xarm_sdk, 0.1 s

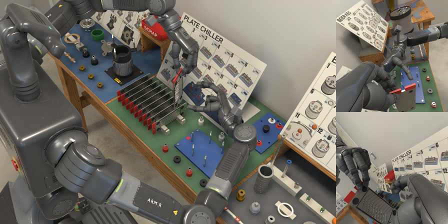R 492 -126 223, -47 87 -14, 86 49 16, 77, tips 15 1 124, 24 93 125, 7 92 125, -10 40 66, -22 39 60. L 477 -66 298, -25 -13 -96, -44 90 0, 0, tips 15 -39 125, 24 -53 126, 6 -53 126, -10 -43 56, -22 -41 51. Base. Camera -105 -747 1103, 41 53 -75, 79 -61 0
right.set_servo_cartesian([492.2, -126.2, 222.7, 132.9, -77.8, 166.1])
right.set_gripper_position(680)
right.move_thumb(15.0, 0.7, 124.3)
right.move_index(23.8, 92.8, 125.4)
right.move_middle(6.8, 92.3, 125.3)
right.move_ring(-9.8, 40.2, 66.0)
right.move_little(-21.6, 39.1, 59.7)
left.set_servo_cartesian([476.5, -65.6, 297.9, -179.8, -16.5, -154.1])
left.set_gripper_position(0)
left.move_thumb(15.2, -39.0, 124.9)
left.move_index(24.3, -53.0, 125.5)
left.move_middle(6.0, -53.5, 125.7)
left.move_ring(-10.0, -43.1, 55.6)
left.move_little(-21.8, -41.4, 50.8)
base.move(0.0, 0.0, 0.0)

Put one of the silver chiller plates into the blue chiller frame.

right.set_servo_cartesian([489.2, -111.4, 227.9, 95.6, -81.2, 202.9])
right.set_gripper_position(682)
right.move_thumb(15.1, 0.6, 124.3)
right.move_index(23.8, 92.5, 125.4)
right.move_middle(6.7, 92.5, 125.3)
right.move_ring(-9.9, 39.5, 66.0)
right.move_little(-21.5, 39.2, 59.8)
left.set_servo_cartesian([476.6, -68.3, 308.6, -179.9, -17.5, -150.2])
left.move_thumb(16.8, -53.5, 120.0)
left.move_index(22.3, -45.2, 122.8)
left.move_middle(5.5, -46.6, 122.5)
left.move_ring(-10.3, -42.7, 55.6)
left.move_little(-21.4, -41.4, 50.7)
base.move(0.0, -0.1, 0.0)
